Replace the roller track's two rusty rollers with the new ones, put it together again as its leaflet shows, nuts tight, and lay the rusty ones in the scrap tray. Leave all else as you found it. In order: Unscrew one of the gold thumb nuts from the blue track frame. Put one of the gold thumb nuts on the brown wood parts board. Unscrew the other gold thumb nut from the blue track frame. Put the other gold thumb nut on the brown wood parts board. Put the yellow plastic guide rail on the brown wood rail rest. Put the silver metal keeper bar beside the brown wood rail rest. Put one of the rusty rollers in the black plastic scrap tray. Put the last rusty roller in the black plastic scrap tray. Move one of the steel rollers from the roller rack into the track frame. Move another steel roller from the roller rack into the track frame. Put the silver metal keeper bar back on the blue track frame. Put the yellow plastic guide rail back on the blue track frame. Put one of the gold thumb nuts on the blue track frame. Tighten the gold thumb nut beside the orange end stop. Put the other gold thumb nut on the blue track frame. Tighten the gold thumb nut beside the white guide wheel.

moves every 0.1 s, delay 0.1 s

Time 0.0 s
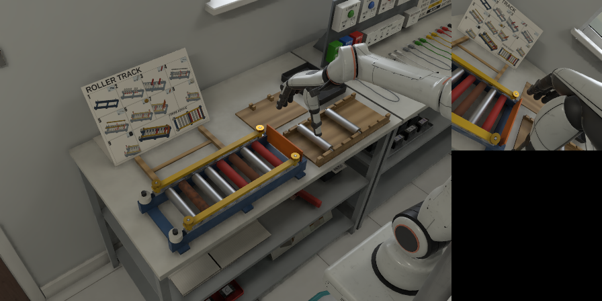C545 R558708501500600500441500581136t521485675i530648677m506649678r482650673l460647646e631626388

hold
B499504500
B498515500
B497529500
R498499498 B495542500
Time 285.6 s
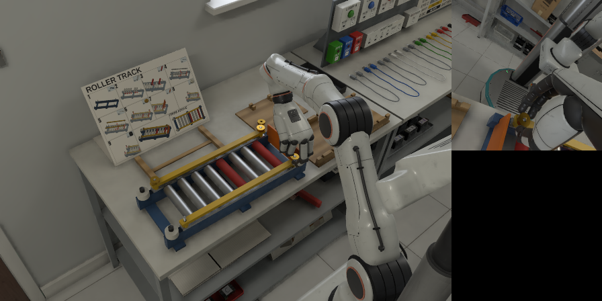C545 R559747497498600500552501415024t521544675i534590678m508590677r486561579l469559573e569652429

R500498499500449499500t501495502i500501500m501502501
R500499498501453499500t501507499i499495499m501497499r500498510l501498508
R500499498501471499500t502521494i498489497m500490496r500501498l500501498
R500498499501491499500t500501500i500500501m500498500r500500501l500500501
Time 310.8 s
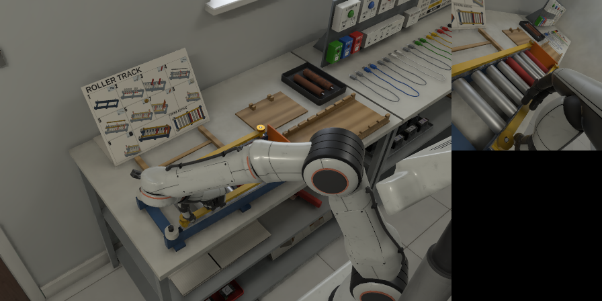C545 R482745440504600505563494577063t518528676i534613678m509613678r486557594l469555585e551634381

R481500502t503490501
R490499503t506494500
Rt505498500
Rt503502500
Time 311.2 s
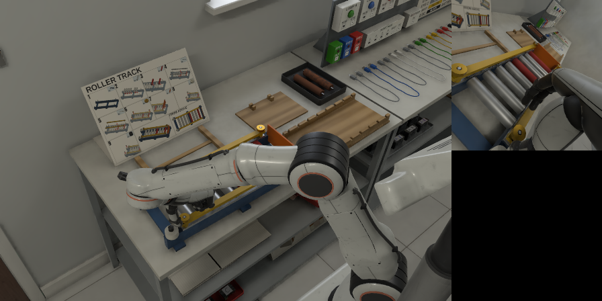C545 R476745440504600505563493577076t520516676i534613678m509613678r486557594l469555585e545637381

Rt501504500
R507500496
R518500489
R526500495t500503500
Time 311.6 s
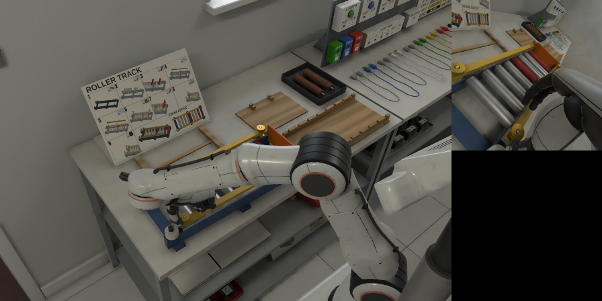C545 R478745438504600505563494577074t521518676i534613678m509613678r486557594l469555585e546637381

R528499512
R517499525t500501500
R500499529
R492500516
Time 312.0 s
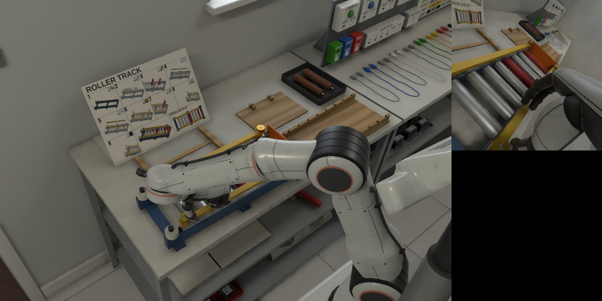C545 R486745444503600505563494578071t521520676i534613678m509613678r486558594l469555585e553633381

R498500494t501499500
R500499480
R493499477t502494501
R484499484t502492501
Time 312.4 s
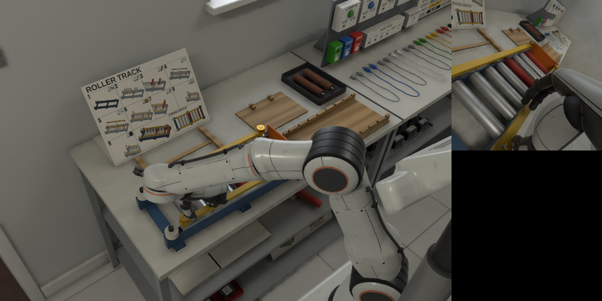C545 R484745442504600505563494577066t520525676i534613678m509613678r486557594l469555585e551634381

R478499495t503492501
R478501499499500501500t503499500
R484503495496501503500t504512499i499496500m500497499r500500499l501500499
R489503490495501504500t503521498i499493500m500493499r500500496l501501496
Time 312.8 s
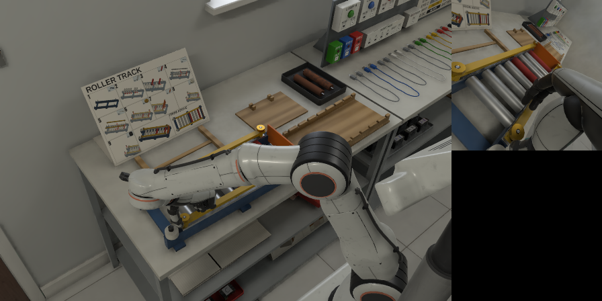C545 R476746439504600504563495578073t521519677i534613678m509613678r486557594l469555585e546637381

R492500489t502526496i499488499m499489498
R494499490t499497501i501499500m500500501r500500502l500500501
Rt499495502i501497501m500498502l500499503
Rt499489502i501494501m500494502
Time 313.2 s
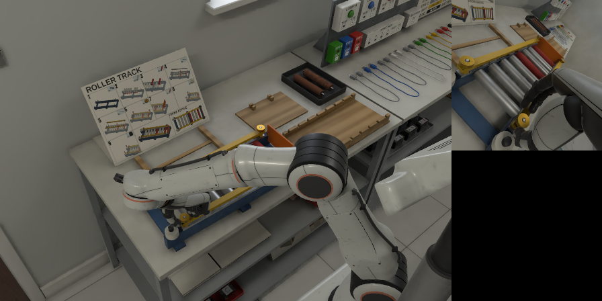C545 R472746434501600501564499577050t522535676i533605678m509606677r486557592l470556583e544638381

Ri500488500m500489500
Rt500503499i500498499m500499499
Rt501516498i499496499m500497498r500500497l500501498
R501499500t502527495i499492498m500493497r500500496l501500496
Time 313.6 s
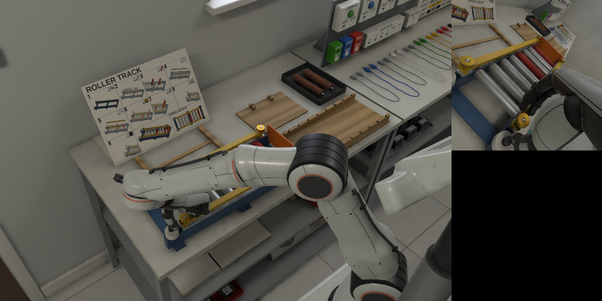C545 R472746434501600500564499577046t521531676i534598678m509599677r486557594l470555585e544638380

Rt502529492i498487497m500488496r500500496l501501496
Rt502521493i499489497m500489497r500500496l501501496
Rt502520494i499491498m500492499r500500496l501501496
Rr500500496
